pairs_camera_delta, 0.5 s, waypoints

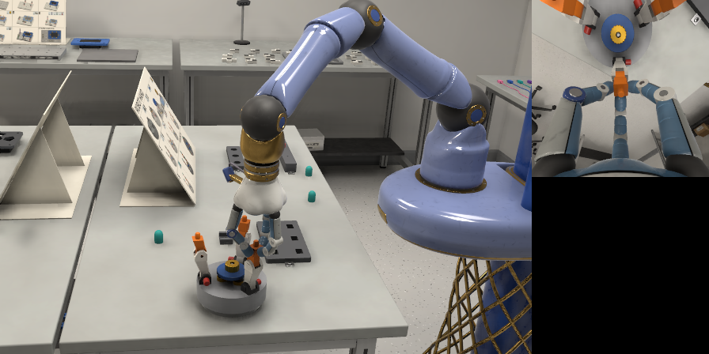R -13 129 1121, -4 90 44, 98 -5 18, 13, tips 0 -17 146, 16 9 146, -7 4 142. Base. Camera 1526, 4 -92 -39

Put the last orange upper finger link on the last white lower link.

position x=+2 y=+5 z=+1 rotation rx=-1.4 ry=+0.1 rz=-0.7 grip=-13 thumb thumb_x=+0 thumb_y=+7 thumb_z=-3 index index_x=-8 index_y=-8 index_z=-4 middle middle_x=+0 middle_y=+0 middle_z=-1 | base forward=+0 left=+0 turn_left=+0.0
